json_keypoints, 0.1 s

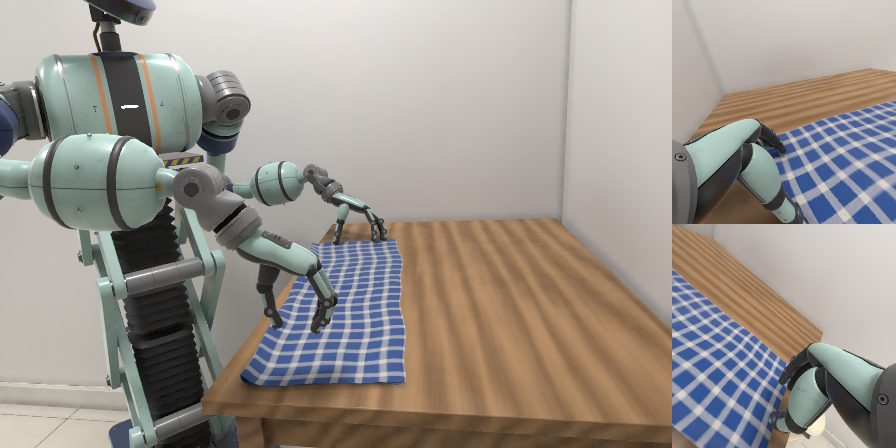R 631 68 835, 0 -1 -100, 58 81 -1, 39, tips 15 20 124, 21 74 126, 4 74 125, -12 74 121. L 197 488 767, 36 -25 -90, -65 -76 -6, 96, tips 14 11 123, 21 -89 126, 4 -116 124, -17 -111 118. Camera 1162 -198 1117, -81 53 -25, 56 83 -8
{"right": {"points": [630.5, 69.5, 954.7, 613.4, 43.9, 835.0, 647.9, 92.2, 834.5], "thumb": [15.1, 19.6, 124.3], "index": [21.4, 74.0, 125.6], "middle": [3.6, 73.9, 125.2], "ring": [-12.3, 74.3, 121.4]}, "left": {"points": [153.5, 517.7, 875.0, 159.5, 444.3, 764.0, 235.1, 532.0, 770.6], "thumb": [13.9, 10.6, 123.4], "index": [20.7, -89.4, 125.6], "middle": [3.8, -116.2, 123.5], "ring": [-17.0, -110.9, 118.4]}}

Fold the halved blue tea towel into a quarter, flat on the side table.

{"right": {"points": [630.6, 70.0, 954.7, 613.4, 44.3, 835.0, 648.1, 92.8, 834.4], "thumb": [15.0, 19.7, 124.3], "index": [21.4, 73.8, 125.5], "middle": [3.6, 74.3, 125.2]}, "left": {"points": [152.9, 518.4, 871.3, 158.7, 444.1, 760.8, 234.2, 532.0, 766.6], "thumb": [12.0, 11.9, 123.1], "index": [20.6, -89.6, 125.6], "middle": [3.9, -115.5, 123.7], "ring": [-11.0, -104.9, 122.4]}}
